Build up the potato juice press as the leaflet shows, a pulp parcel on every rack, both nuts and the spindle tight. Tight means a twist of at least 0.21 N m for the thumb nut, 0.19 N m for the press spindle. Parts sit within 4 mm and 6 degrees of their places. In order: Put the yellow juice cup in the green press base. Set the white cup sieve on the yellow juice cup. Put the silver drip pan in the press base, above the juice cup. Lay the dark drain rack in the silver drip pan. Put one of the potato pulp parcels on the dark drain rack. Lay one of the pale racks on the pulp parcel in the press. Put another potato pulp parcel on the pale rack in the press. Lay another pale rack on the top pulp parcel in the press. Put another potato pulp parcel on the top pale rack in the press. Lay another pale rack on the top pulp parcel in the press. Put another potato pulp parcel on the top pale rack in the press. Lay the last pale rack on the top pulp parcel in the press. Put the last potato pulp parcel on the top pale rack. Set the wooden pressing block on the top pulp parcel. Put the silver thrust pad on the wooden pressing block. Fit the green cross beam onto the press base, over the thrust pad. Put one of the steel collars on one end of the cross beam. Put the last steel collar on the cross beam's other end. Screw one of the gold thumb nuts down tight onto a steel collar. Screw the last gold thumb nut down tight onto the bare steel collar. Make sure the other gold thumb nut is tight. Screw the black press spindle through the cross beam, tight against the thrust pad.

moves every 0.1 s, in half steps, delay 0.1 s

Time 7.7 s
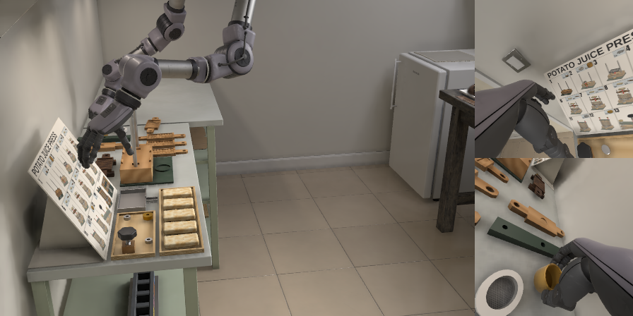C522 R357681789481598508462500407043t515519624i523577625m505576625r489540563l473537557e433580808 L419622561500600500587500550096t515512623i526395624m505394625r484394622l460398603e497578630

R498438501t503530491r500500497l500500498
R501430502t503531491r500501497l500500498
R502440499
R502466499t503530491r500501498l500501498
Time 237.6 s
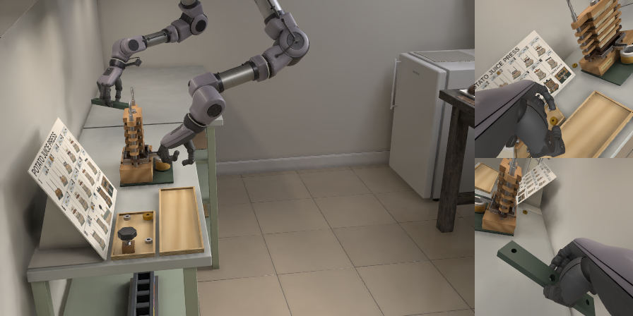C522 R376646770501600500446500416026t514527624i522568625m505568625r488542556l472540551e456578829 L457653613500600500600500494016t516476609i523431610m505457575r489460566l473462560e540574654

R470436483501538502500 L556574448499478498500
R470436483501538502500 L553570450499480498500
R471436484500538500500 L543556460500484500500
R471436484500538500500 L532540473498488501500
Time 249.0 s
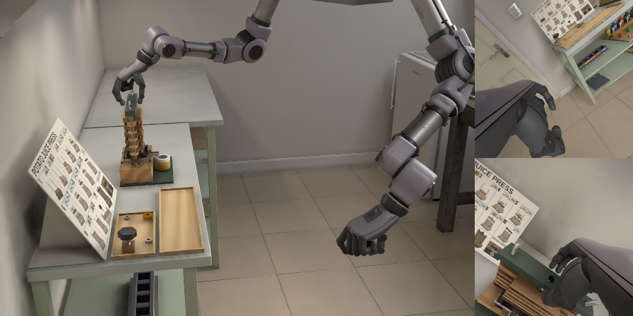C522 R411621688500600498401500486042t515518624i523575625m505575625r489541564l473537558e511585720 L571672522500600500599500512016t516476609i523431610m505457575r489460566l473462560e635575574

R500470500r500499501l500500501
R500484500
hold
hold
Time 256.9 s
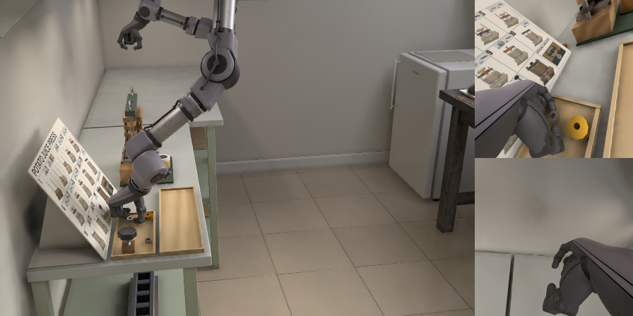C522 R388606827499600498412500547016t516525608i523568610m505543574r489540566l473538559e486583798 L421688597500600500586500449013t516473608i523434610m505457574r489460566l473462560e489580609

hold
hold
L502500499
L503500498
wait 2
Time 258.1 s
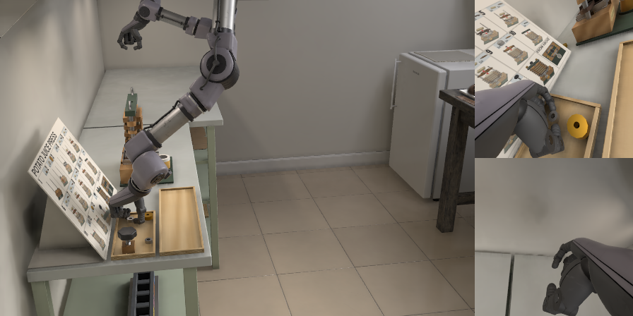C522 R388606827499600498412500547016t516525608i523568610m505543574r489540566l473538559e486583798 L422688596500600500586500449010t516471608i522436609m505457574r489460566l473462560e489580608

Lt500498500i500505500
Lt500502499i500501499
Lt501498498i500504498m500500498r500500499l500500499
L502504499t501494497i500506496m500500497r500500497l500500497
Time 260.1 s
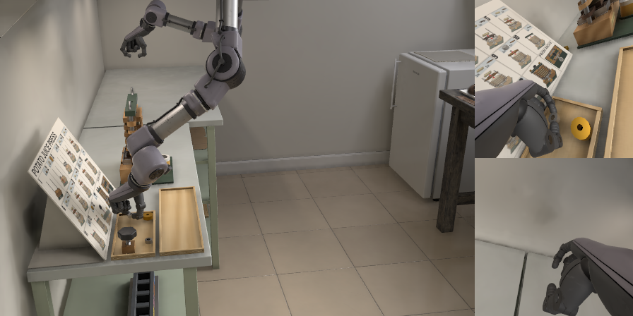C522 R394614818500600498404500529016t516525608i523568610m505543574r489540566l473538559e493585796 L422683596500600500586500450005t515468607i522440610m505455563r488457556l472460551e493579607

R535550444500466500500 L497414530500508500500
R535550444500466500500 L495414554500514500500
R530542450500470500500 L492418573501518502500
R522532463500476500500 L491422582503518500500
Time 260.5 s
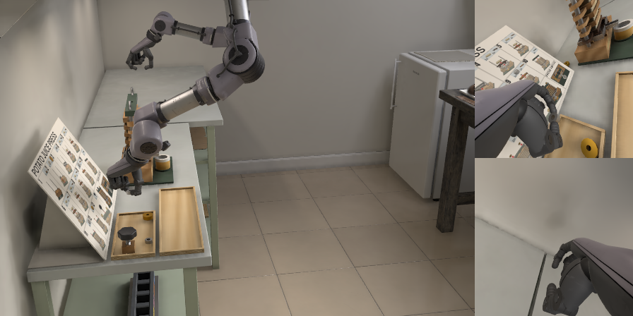C522 R401625806500600499400500505016t516525608i523568610m505543574r489540566l473538559e503588791 L421666604500600499583499444005t515468607i522440610m505455563r488457556l472460551e505573600

R513520478500486500500 L490422583502520499500
L488422581500520500500
L492426579500520500500
L490426580502520499500
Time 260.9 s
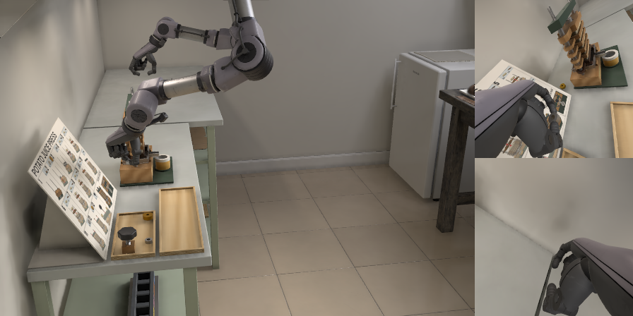C522 R404628802500600499400500496016t516525608i523568610m505543574r489540566l473538559e506589788 L419650621500600499574500433005t515468607i522440610m505455563r488457556l472460551e510571599

L491424582502520499500
L490424580503520500500
L490422580501520502500
L490422580500520500500
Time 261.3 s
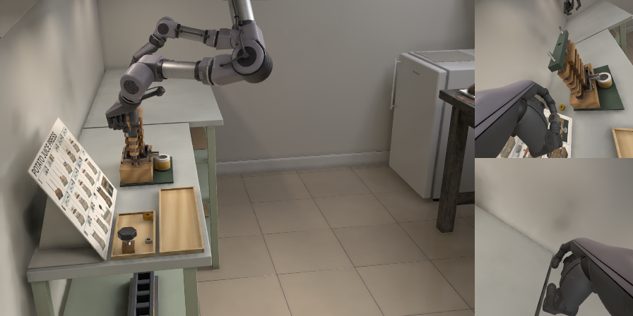C522 R404628802500600499400500496016t516525608i523568610m505543574r489540566l473538559e506589788 L417634638500600500564500423005t515468607i522440610m505455563r488457556l472460551e510574603

R500500500 L490424580502520499500t501493498i499509495l500499500
L490426580502520499500
L490430580502520499500
L490434583502522499500
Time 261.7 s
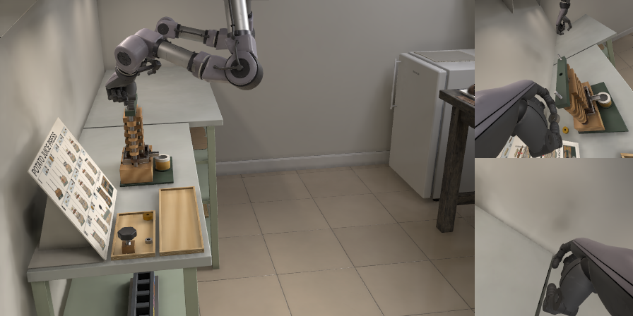C522 R404628802500600499400500496016t516525608i523568610m505543574r489540566l473538559e506589788 L415618654499600500552500415005t515469608i522441609m505455563r488457556l472459551e505583616

L492462569499522498500
L492504543499518498500
L497526520500512497500
L499518506
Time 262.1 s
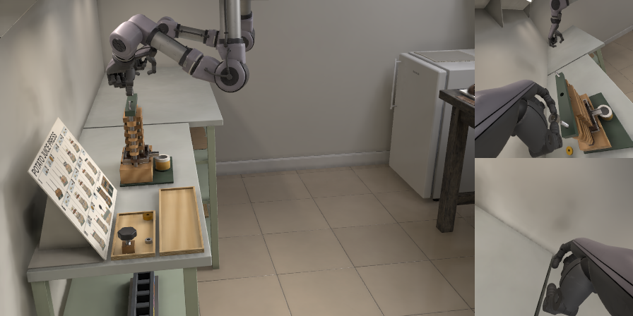C522 R403628802500600499400500496016t516525608i523568610m505543574r489540566l473538559e506589788 L414613666500600500540500408005t515469608i522441609m505455563r488457556l472459551e496591638

L501506502500502500500
hold
L500500500
hold
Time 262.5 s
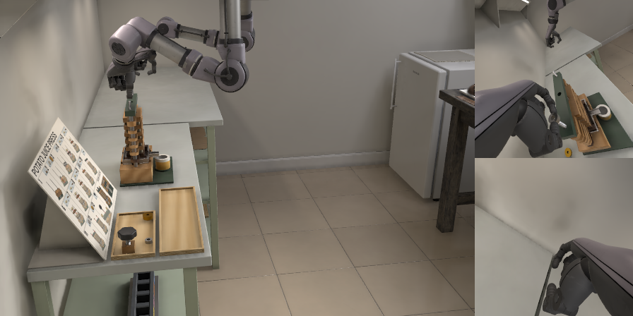C522 R404628802500600499400500496016t516525608i523568610m505543574r489540566l473538559e506589788 L414615667500600500539500408005t515469608i522441609m505455563r488457556l472459551e496591640

hold
R500500497 L497500500
hold
hold
hold
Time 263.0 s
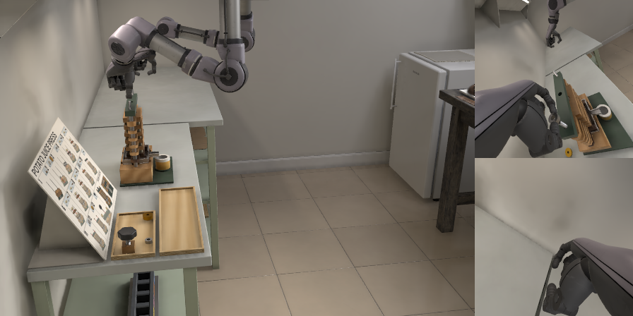C522 R404628802500600499400500496016t516525608i523568610m505543574r489540566l473538559e506589787 L413615667500600500539500408005t515469608i522441609m505455563r488457556l472459551e496591640

L500508497501500502500
L502516496
L502514496
hold
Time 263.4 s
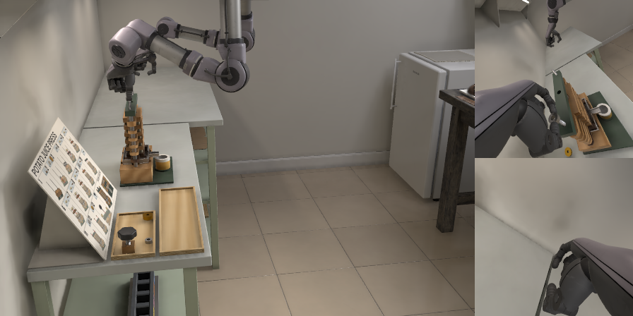C522 R404628802500600499400500496016t516525608i523568610m505543574r489540566l473538559e506589787 L414617666500600500539500408005t515469608i522441609m505455563r488457556l472459551e497591639

hold
hold
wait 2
L501500502
hold
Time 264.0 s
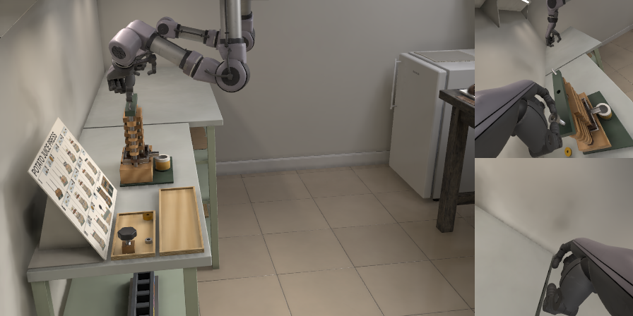C522 R404628802500600499400500496016t516525608i523568610m505543574r489540566l473538559e506589787 L413617666499600500539501408005t515469608i522441609m505455563r488457556l472459551e497591639

hold
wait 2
L503502500501500502500
L503506500503500500500
L503506500
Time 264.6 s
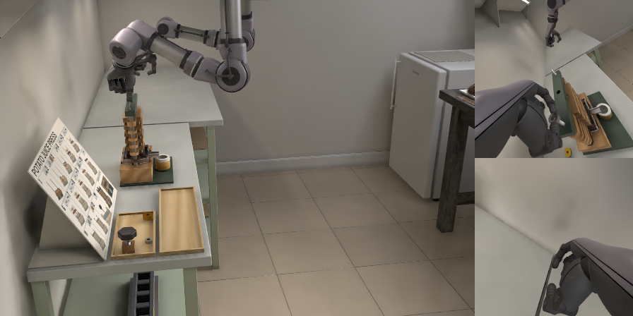C522 R403628802500600499400500496016t516525608i523568610m505543574r489540566l473538559e506589787 L414617666499600501539501408005t515469608i522441609m505455563r488457556l472459551e498591639

L500506500
L500508500
L500510500
L500510500
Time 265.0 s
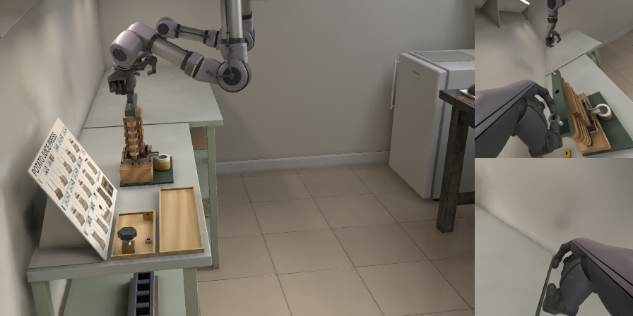C522 R404628802500600499400500496016t516525608i523568610m505543574r489540566l473538559e506589787 L414619666499600502538502408005t515469608i522441609m505455563r488457556l472459551e498591638

L500512500
L500512500
L501512502
L501512502
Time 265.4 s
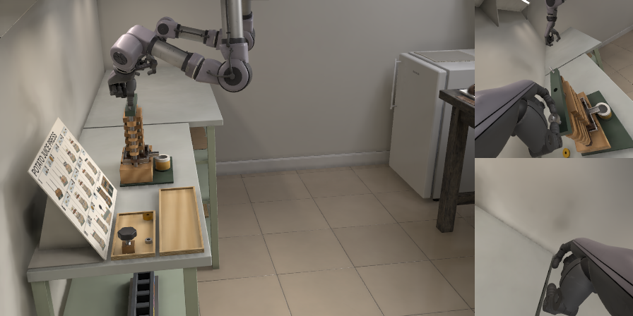C522 R404628802500600499400500496016t516525608i523568610m505543574r489540566l473538559e506589787 L414621666499600502539502408005t515469608i522441609m505455563r488457556l472459551e499591639

L500512500
L500510500
L500512500
L500512500
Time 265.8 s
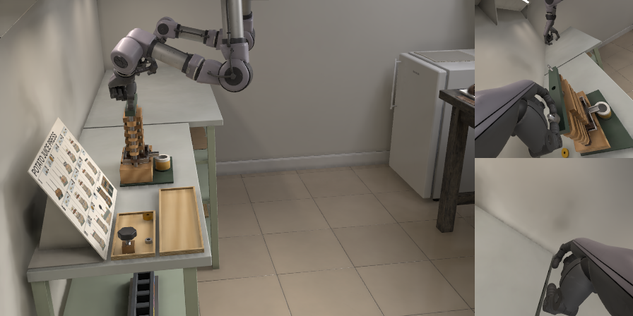C522 R404628802500600499400500496016t516525608i523568610m505543574r489540566l473538559e506589787 L414623667499600502539502408005t515469608i522441609m505455563r488457556l472459551e499591639

L500510500t503493498i499509494
L500500500
hold
L502500499
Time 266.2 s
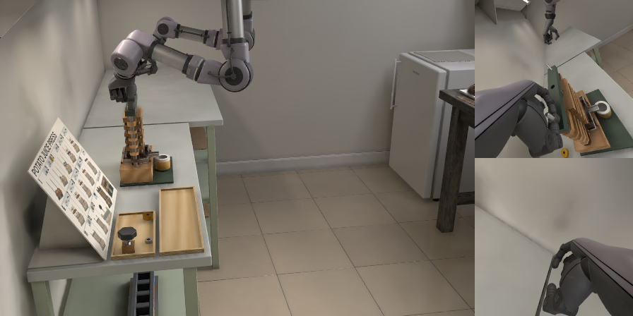C522 R403628802500600499400500496016t516525608i523568610m505543574r489540566l473538559e506589787 L414624667499600502538502408006t516469608i522441609m505455563r488457556l472459551e499591640

hold
hold
hold
Lt501494498i500506496
Lt500498500i500502499
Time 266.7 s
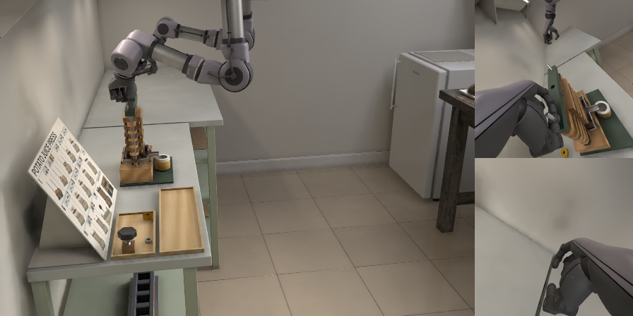C522 R403628802500600499400500496016t516525608i523568610m505543574r489540566l473538559e506589787 L414624666499600502539502408006t516469608i522441609m505455563r488457556l472459551e499591639

Lt500501500i500499500
hold
Lt500501500
Lt500502500i500499500
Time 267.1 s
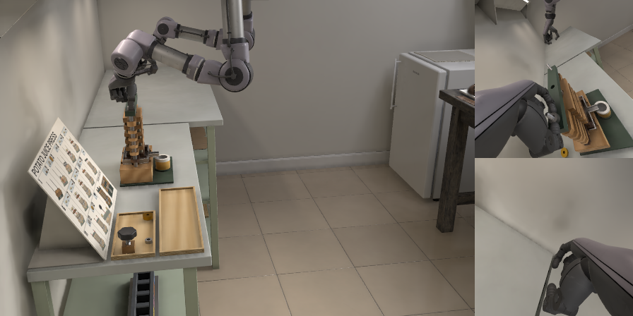C522 R404628802500600499400500496016t516525608i523568610m505543574r489540566l473538559e506589787 L414624666499600502539502408008t516470608i522439609m505455563r488457556l472459551e499591639

Lt500504501i500497500
Lt500505501i500496500
hold
Lt501504500i500499500
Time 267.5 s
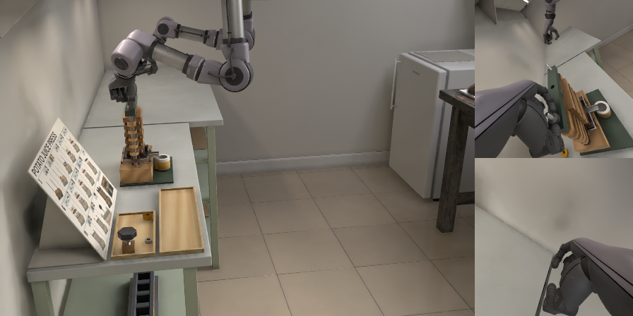C522 R404628802500600499400500496016t516525608i523568610m505543574r489540566l473538559e506589787 L414624666499600502539502408013t516474608i522436609m505455563r488457556l472459551e499591639

L500496500t501504500i500498500m500500502r500501502l500501501
L500474500t500505500i500497500m500501506r500502505l500501504
L500450500t499501500i500497500r500503506l500501504
L500442500t499498500m500500506r500502507l500501505
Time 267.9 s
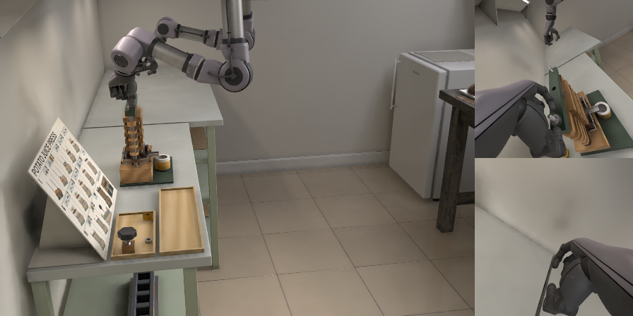C522 R404628802500600499400500496016t516525608i523568610m505543574r489540566l473538559e506589787 L414621666499600501539502408019t516479608i523433609m505456567r488458559l472460553e499591639

L502452499m500500506r500501505l500501504
L500474500l500501504
Lr500500502
Lm500500501l500501501
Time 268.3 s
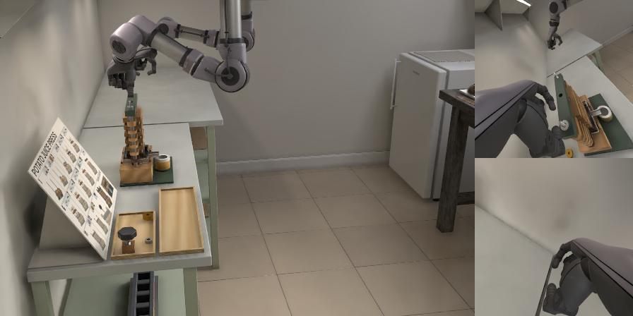C522 R404628802500600499400500496016t516525608i523568610m505543574r489540566l473538559e506589787 L414613666499600501539502408017t516476608i523432609m505456573r489460565l473462559e497590637

hold
Li500499501
Lt500502504i500496506m500500505
Lt499511512i501484514m500495522
Lt499525516i502472514m500473543
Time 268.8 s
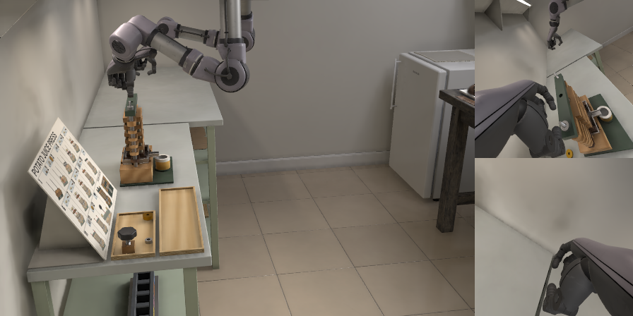C522 R404628802500600499400500496016t516525608i523568610m505543574r489540566l473538559e506589787 L414613666499600502539502408020t515477611i523428614m505457578r489460566l473462559e497590637

Lt500529511i502473508m500449543
Lt501524502i502481500m500446525
Lt501512498m500467505
Lm500484500
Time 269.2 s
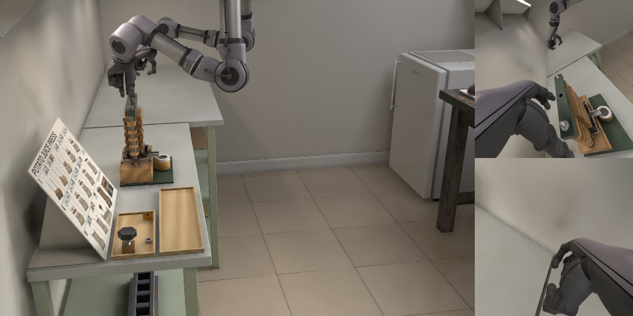C522 R404628802500600499400500496016t516525608i523568610m505543574r489540566l473538559e506589787 L414613666499600502539502408095t515509624i526396625m505403626r489460566l473462559e497590637

Lm500494500
hold
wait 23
L500484500t500494501i500504501m500501500
L500470500t500491501i499508501m500504500
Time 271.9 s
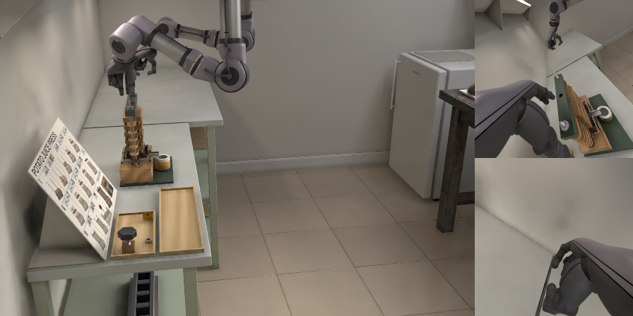C522 R404628802500600499400500496016t516525608i523568610m505543574r489540566l473538559e506589787 L414613666499600502539502408096t515512623i526394624m505394625r489460566l473462559e497590637

L500468500t500489501i499510501m500507500
L500476500t500490500i499510500m500510500
Lt500489500i499509500m500510500
L500496500t499489500i499510500m500511500
